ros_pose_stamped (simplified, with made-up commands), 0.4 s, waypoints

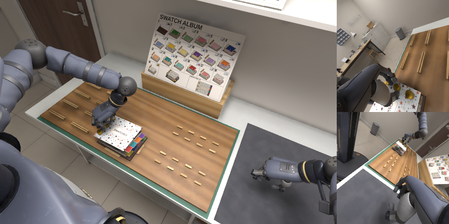R 465 -433 114, 0 0 -100, 0 100 0, 17, tips 17 24 107, 17 69 107, 6 43 74, -10 40 66, -22 39 60. L 403 212 93, -4 3 -100, 77 -64 -5, 22, tips 15 -27 124, 25 -66 125, 6 -63 124, -10 -43 56, -22 -41 51. Base. Camera 92 -241 748, 58 29 -76, 48 -87 3
right_pose: {position: {x: 0.4652, y: -0.4335, z: 0.1145}, orientation: {x: 0.001, y: -1.000, z: -0.001, w: 0.001}}
right_gripper: {position: 0.0172}
right_thumb: {thumb_x: 0.0167, thumb_y: 0.0239, thumb_z: 0.1066}
right_index: {index_x: 0.0171, index_y: 0.0691, index_z: 0.1074}
right_middle: {middle_x: 0.0064, middle_y: 0.0432, middle_z: 0.0740}
right_ring: {ring_x: -0.0098, ring_y: 0.0401, ring_z: 0.0662}
right_little: {little_x: -0.0215, little_y: 0.0392, little_z: 0.0596}
left_pose: {position: {x: 0.4027, y: 0.2122, z: 0.0930}, orientation: {x: -0.906, y: -0.423, z: 0.011, w: 0.022}}
left_gripper: {position: 0.0222}
left_thumb: {thumb_x: 0.0147, thumb_y: -0.0271, thumb_z: 0.1236}
left_index: {index_x: 0.0245, index_y: -0.0658, index_z: 0.1254}
left_middle: {middle_x: 0.0056, middle_y: -0.0628, middle_z: 0.1239}
left_ring: {ring_x: -0.0103, ring_y: -0.0426, ring_z: 0.0562}
left_little: {little_x: -0.0221, little_y: -0.0410, little_z: 0.0511}
base: {forward: 0.0000, left: 0.0000, turn_left: 0.000}

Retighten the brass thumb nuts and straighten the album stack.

right_pose: {position: {x: 0.4650, y: -0.4336, z: 0.1146}, orientation: {x: 0.001, y: -1.000, z: -0.001, w: 0.001}}
right_gripper: {position: 0.0174}
right_thumb: {thumb_x: 0.0166, thumb_y: 0.0233, thumb_z: 0.1066}
right_middle: {middle_x: 0.0064, middle_y: 0.0434, middle_z: 0.0735}
right_ring: {ring_x: -0.0098, ring_y: 0.0402, ring_z: 0.0655}
right_little: {little_x: -0.0211, little_y: 0.0392, little_z: 0.0588}
left_pose: {position: {x: 0.4026, y: 0.2125, z: 0.1089}, orientation: {x: -0.906, y: -0.423, z: 0.010, w: 0.022}}
left_gripper: {position: 0.0283}
left_thumb: {thumb_x: 0.0148, thumb_y: -0.0246, thumb_z: 0.1238}
left_index: {index_x: 0.0235, index_y: -0.0683, index_z: 0.1252}
left_middle: {middle_x: 0.0066, middle_y: -0.0684, middle_z: 0.1256}
left_ring: {ring_x: -0.0102, ring_y: -0.0405, ring_z: 0.0648}
left_little: {little_x: -0.0212, little_y: -0.0395, little_z: 0.0583}
